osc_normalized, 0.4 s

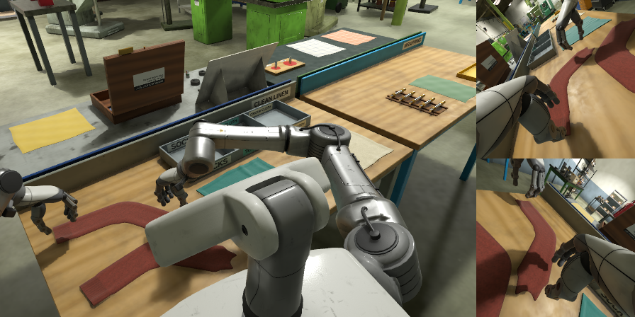R 635 -10 64, 0 0 -100, 85 53 0, 49, tips 13 18 134, 25 84 135, 6 84 135, -11 85 131. L 687 297 76, -1 0 -100, -46 89 0, 50, tips 13 -18 134, 25 -83 136, 6 -84 135, -11 -85 131. Base. Camera -124 123 755, 74 -34 -58, -43 -90 -1

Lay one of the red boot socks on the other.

[-0.035, 0.102, -0.093, 0.005, -0.003, 0.154, 0.05, 0.000, 0.000, 0.000, 0.000, 0.000, 0.000, 0.000, 0.000, 0.000, 0.000, 0.000, 0.000, 0.159, -0.047, -0.140, -0.006, -0.012, -0.315, 0.05, 0.000, 0.000, 0.000, 0.000, 0.000, 0.000, 0.000, 0.000, 0.000, 0.000, 0.000, 0.000, 0.000, 0.000, 0.000]
